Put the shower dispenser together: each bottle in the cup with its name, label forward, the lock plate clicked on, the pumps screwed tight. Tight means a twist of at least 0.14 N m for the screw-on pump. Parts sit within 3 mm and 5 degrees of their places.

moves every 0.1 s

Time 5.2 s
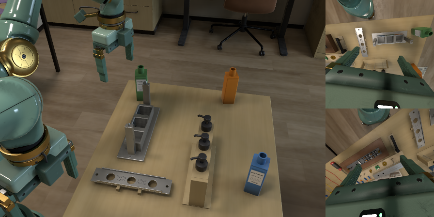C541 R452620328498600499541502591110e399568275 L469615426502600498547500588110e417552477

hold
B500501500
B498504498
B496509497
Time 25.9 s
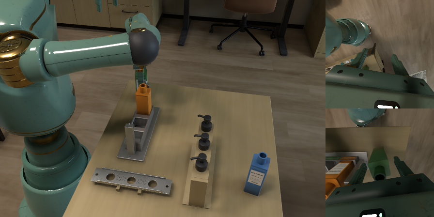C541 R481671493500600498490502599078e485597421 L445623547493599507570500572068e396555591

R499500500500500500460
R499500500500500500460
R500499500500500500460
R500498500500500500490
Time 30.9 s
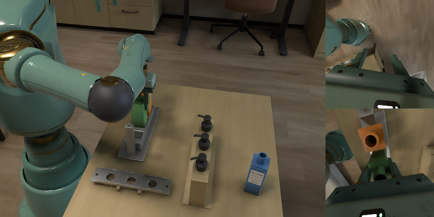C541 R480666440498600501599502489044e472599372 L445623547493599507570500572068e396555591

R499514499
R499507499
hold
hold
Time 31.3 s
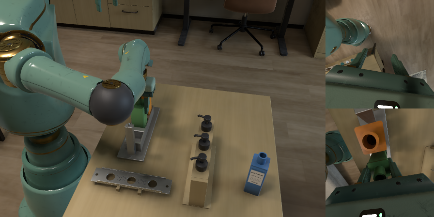C541 R480669439498600502599502489044e472601372 L445623547493599507570500572068e396555591

R500500500500500500524
hold
hold
hold
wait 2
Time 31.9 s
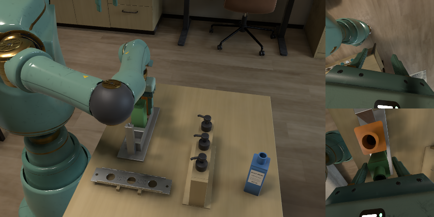C541 R480669440498600502599502489068e472601372 L445623547493599507570500572068e396555591

R500490500
R500478500
R501465499500501500500
R504458497500503500500
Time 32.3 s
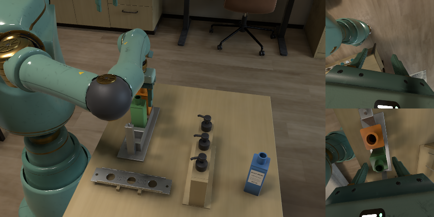C541 R480658439499600502599502488068e471597371 L445623547493599507570500572068e396555591

R513460491502508500500
R524468485503514499500
R536478477504521498500e485493482
R545486472505526498510
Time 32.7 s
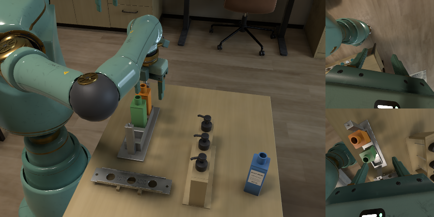C541 R491646431501600507594501465068e466592365 L445623547493599507570500572068e396555591

R551492468506529497500
R554495466506530496500
R554497465505531494500
R553497465504531494500
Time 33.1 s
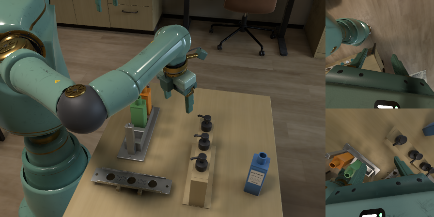C541 R509645419510599513574501433078e461595359 L445623547493599507570500572068e396555591

R553497465503531493500
R553496464503531493500
R555495463502531492500
R556495462501531492500
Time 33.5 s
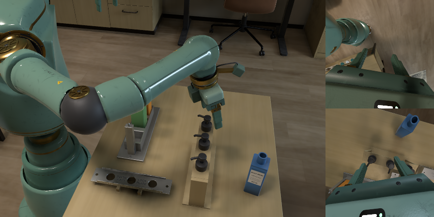C541 R533643403525596509531500405078e462596360 L445623547493599507570500572068e396555591

R556494462500531492500
R554495462500531492500
R551497463499530492500
R546501466498528492500
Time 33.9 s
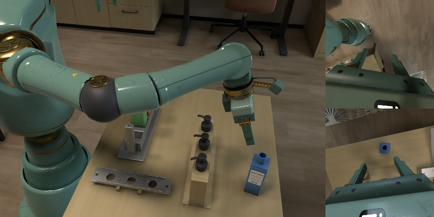C541 R554642388535593495487500401078e469596368 L445623547493599507570500572068e396555591

R537511473497523494500
R527520481498516495500
R516523489498509496500
R507520496
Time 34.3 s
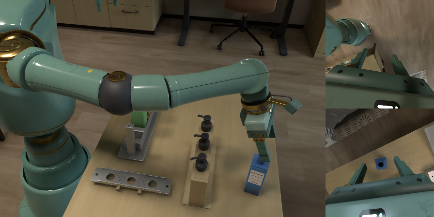C541 R564650382538591486467499405078e476600378 L445623547493599507570500572068e396555591

R502512500499501499500
hold
hold
hold
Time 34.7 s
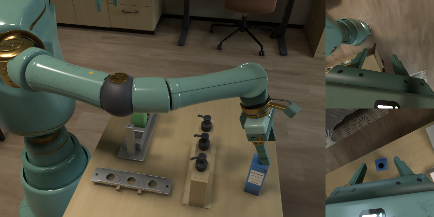C541 R564652382539591485467499406078e476601378 L445623547493599507570500572068e396555591

R500508500
R500516501
R500524501
R499529501
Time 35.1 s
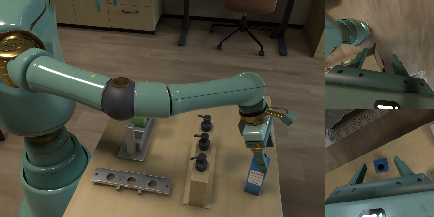C541 R565660382539591485467499406078e477604379 L445623547493599507570500572068e396555591

R499531500
R500528499
R500521499
R500515500
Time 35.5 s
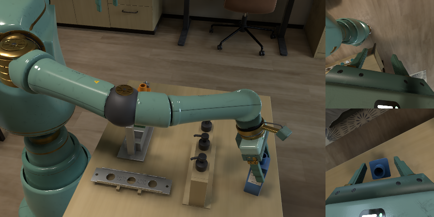C541 R565671382539591485467498406078e477610380 L445623547493599507570500572068e396555591

R500508500
hold
R499499500
R499499500500500500460
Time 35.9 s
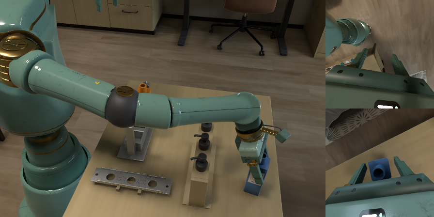C541 R565672382539591485467499406078e477611380 L445623547493599507570500572068e396555591

R500499500500500500460
R500499500500500500460
R499499500500500500460
R499498500500500500490
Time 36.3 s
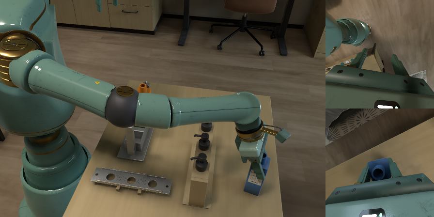C541 R565672382539591485467498406045e477611380 L445623547493599507570500572068e396555591

R499493500500500500490
R500487500500500500490
R500480500
R499476500
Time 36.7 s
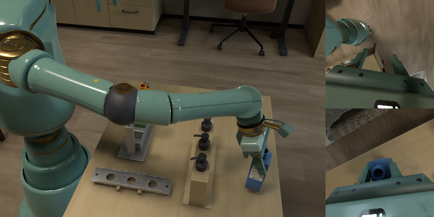C541 R565666382539591485467499406044e477609380 L445623547493599507570500572068e396555591

R499478501
R499485501
hold
R499498500
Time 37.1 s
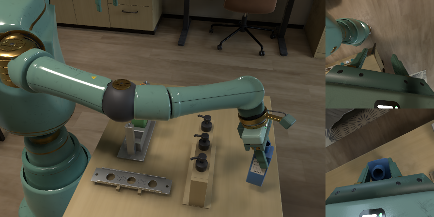C541 R565661382539591485467498406044e477606379 L445623547493599507570500572068e396555591

hold
hold
R500489500
R500476500
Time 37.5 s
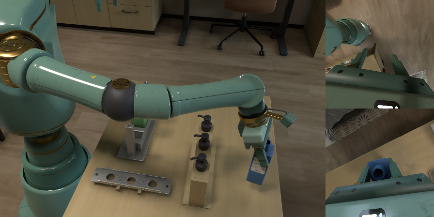C541 R565658382539591485467499406044e477605379 L445623547493599507570500572068e396555591

R500461499
R498450499
R496445501500501500500
R492448503500503500500
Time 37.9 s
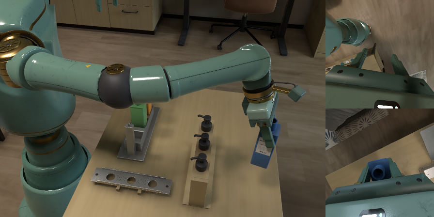C541 R564638382539591485466499406044e476596379 L445623547493599507570500572068e396555591

R485455506500506500500
R476465509500509500500e489477490 Le500500500
R467476513500514501500
R458485517500517501500
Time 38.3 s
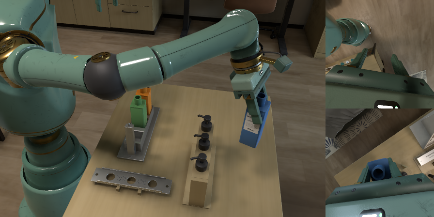C541 R555625386537591480454499411044e472587374 L445623547492599507570500572068e396555591

R451494521500520501500
R447500523500522501500
R444502524500524501500
R443501523501524501500
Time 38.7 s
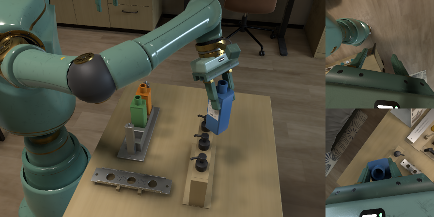C541 R533623397530590469429499429044e466583368 L445623547492599507570500572068e396555591

R443501523501524502500
R444501525500524502500e496486502
R443501526500524501500e496480506
R443501525500524501500e497483506
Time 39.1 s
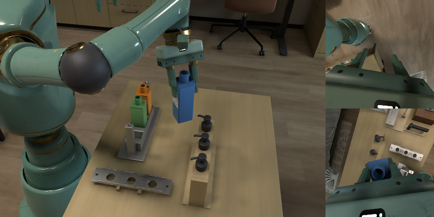C541 R508624410516591461408500461044e464578368 L445623547492599507570500572068e396555591

R442501525501524501500e499487507
R441502526501524501500e503492509
R444504524500522502500e504494509
R449508521500520502500
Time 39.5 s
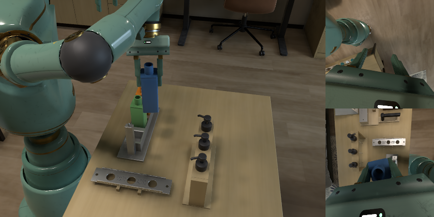C541 R488624420504591458401500489044e464574371 L445623547493599507570500572068e396555591

R459516517501517501500
R468526513501514501500
R479538509501509501500
R487546507500505501500
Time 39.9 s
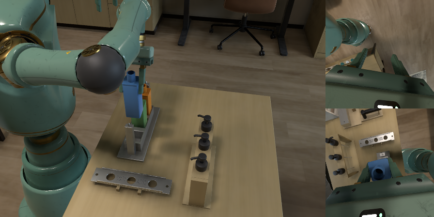C541 R474637426495591459400499510044e469582373 L445623547493599507570500572068e396555591

R493550504
R498548502501501500500
R500537500
R500524499
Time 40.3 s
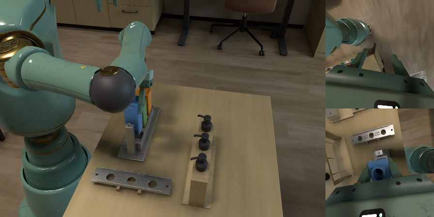C541 R474655427494591459401499511044e473595374 L445623547493599507570500572068e396555591

R499512500
hold
hold
hold
R499505500
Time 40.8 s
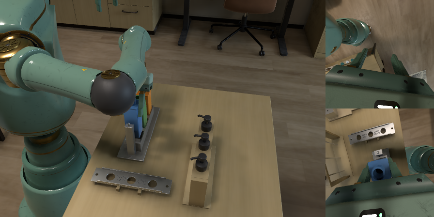C541 R473657427494591459401499511044e473597374 L445623547493599507570500572068e396555591

R499510500500499500500
R499514500
R499516500
R499518500
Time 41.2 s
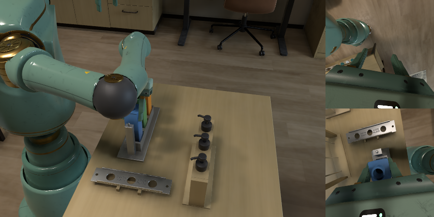C541 R473663427495591459401499510044e474600374 L445623547493599507570500572068e396555591

R499520500
R500517500
R500512500
R499506500
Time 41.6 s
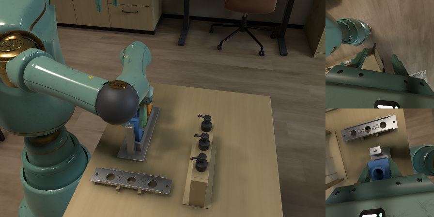C541 R473670427495591459401499510044e474604375 L445623547493599507570500572068e396555591

R499502500
hold
hold
R499502500500500500524
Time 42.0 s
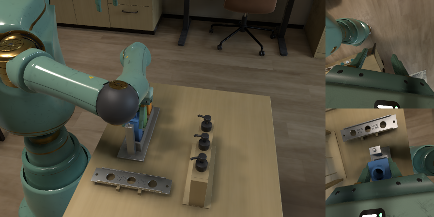C541 R473670427495591459401499510044e475604375 L445623547493599507570500572068e396555591

hold
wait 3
R500499500
hold
hold
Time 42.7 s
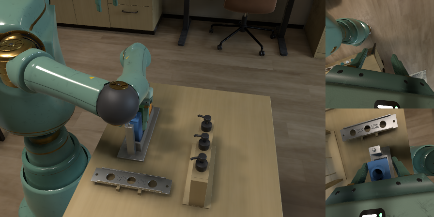C541 R473671427495591459401499510068e475605375 L445623547493599507570500572068e396555591

hold
R499489500
R499478499501499500500
R500475493504491500500
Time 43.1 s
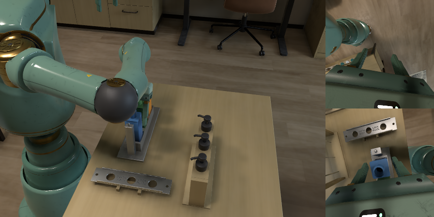C541 R473665427496592460400499508068e474602374 L445623547493599507570500572068e396555591

R502479485507482500510
R504489474512469501500
R504498467516458503500
R502503463517452505500
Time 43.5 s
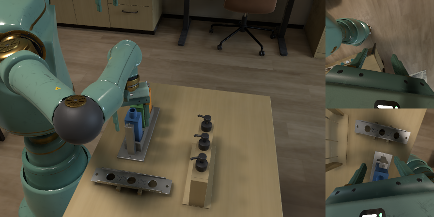C541 R473661414508598480409499459078e459599356 L445623547493599507570500572068e396555591

R501503463516451507500
R500505464514453510500
R500508465511456512500
R499513468508460512500
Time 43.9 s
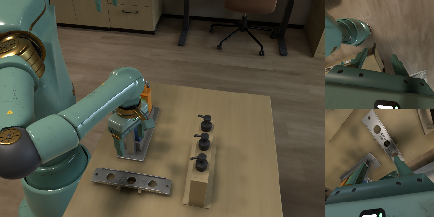C541 R472663397498600503454502411078e433605341 L445623547493599507570500572068e396555591

R498519471506465511500
R498526477504473509500
R498531484502482506500
R499528491500490503500
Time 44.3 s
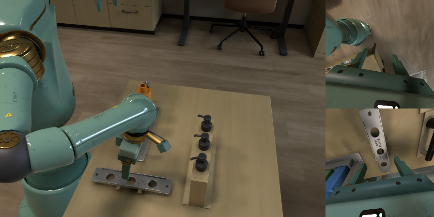C541 R472672387485599506485504401078e430607340 L445623547493599507570500572068e396555591

R499521496
R500511499
R499504500500500500500
hold
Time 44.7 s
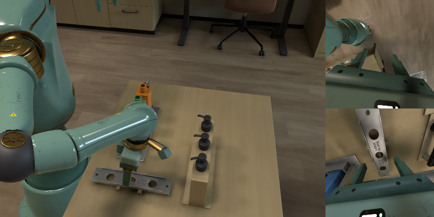C541 R472678386484599505489503401078e431607341 L445623547493599507570500572068e396555591

R500499501
R500500501
R500507500
R500515499
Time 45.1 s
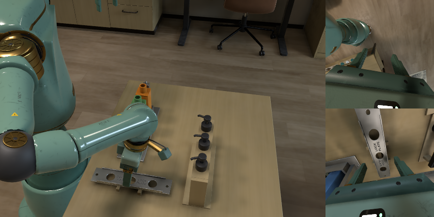C541 R472681386484599505489503401078e432607341 L445623547493599507570500572068e396555591

R500521499500501499500
R500524500
R500520501
R500514500
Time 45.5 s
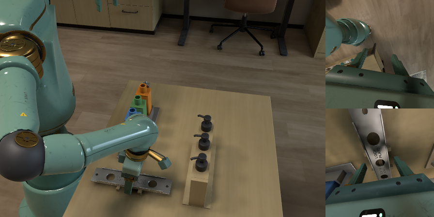C541 R472690386484599505488503401078e434608342 L445623547493599507570500572068e396555591

R499507500
R499502500
hold
R500499500500500500460
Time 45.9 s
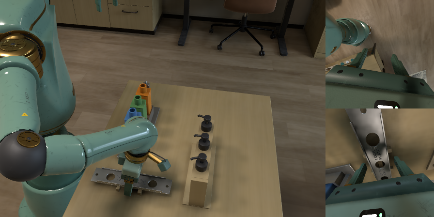C541 R472691386484599505488503401076e435608342 L445623547493599507570500572068e396555591

R500499500500500500460
R500500500500500500460
R500500500500500500490
R500499500500500500490
R500494499500500500490
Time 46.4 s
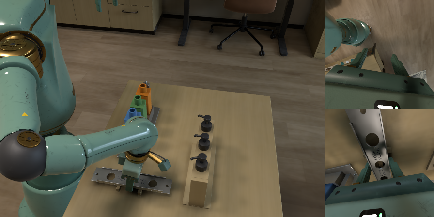C541 R472691386484599505488504401050e435608342 L445623547493599507570500572068e396555591

R500487499
R499480499
R499476500
R500479500
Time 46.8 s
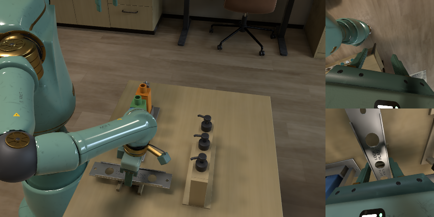C541 R472682386485599505488504401050e432607341 L445623547493599507570500572068e396555591

R501485500
R500492500
hold
hold
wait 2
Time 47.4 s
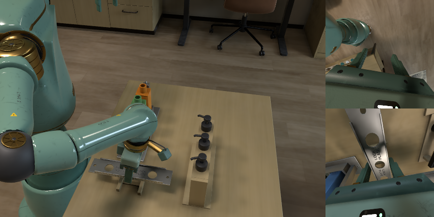C541 R472680386484599505488504401050e431607341 L445623547493599507570500572068e396555591

R500490500
R500478500
R499462500
R498452501
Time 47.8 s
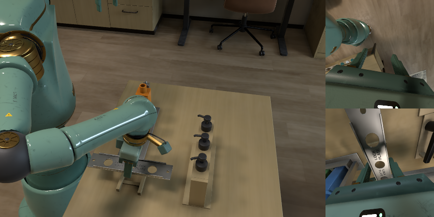C541 R472671386485599506488504401050e429606340 L445623547493599507570500572068e396555591

R499447502500499500500
R498447504500496501500
R496453509500492501500
R492461517500487501500
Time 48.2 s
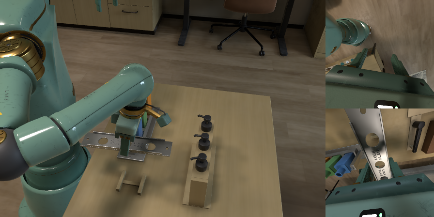C541 R471649388485599505494504400050e429604340 L445623547493599507570500572068e396555591

R487476529499478500500
R484488539499470500500
R483496545500464501500
R485500549501461501500e544488523
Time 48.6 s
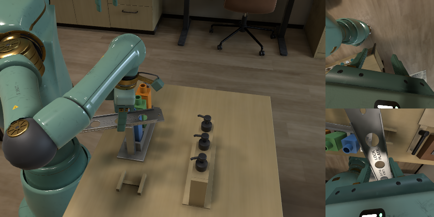C541 R466643401484599497533503406050e442602345 L445623547493599507570500572068e396555591

R492502550501459500500e550485533
R501502550501459500500
R512503551501459501500
R520502550501460501500
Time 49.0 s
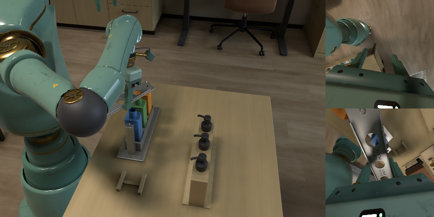C541 R468644422488599488581503441050e463596361 L445623547493599507570500572068e396555591

R524504547501463500500
R523507542501467499500
R517512529501477499500
R510516515501488499500
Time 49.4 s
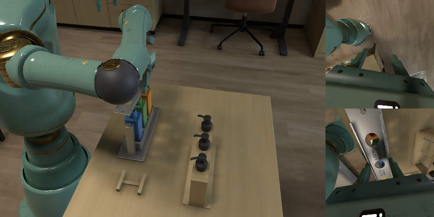C541 R479647439494599484599504483050e476593379 L445623547493599507570500572068e396555591

R504515505501495500500
R501512501
R500507500
hold
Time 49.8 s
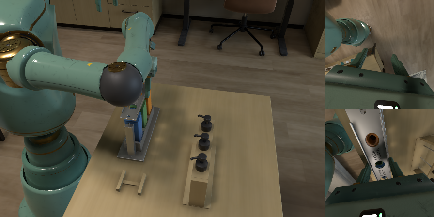C541 R480652440494599485599504488050e477596380 L445623547493599507570500572068e396555591

hold
hold
R499501500
R498504500
R498505500
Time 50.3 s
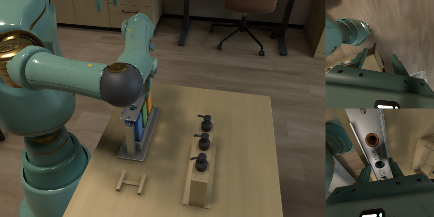C541 R480653440494599485599504488050e477597380 L445623547493599507570500572068e396555591

R499505500
R500505500
R500504499
R499504499
